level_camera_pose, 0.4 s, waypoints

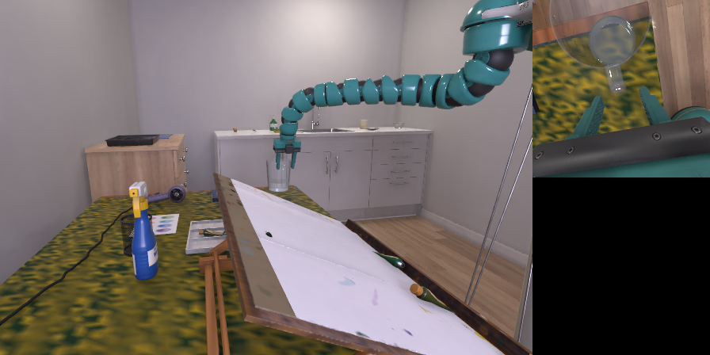R 82 252 1361, -5 97 25, 97 0 22, 56. Camera 388, 0 22 98, 100 1 0
R521563590495597525597500522056

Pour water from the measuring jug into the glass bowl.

R519576594494597525597500523056
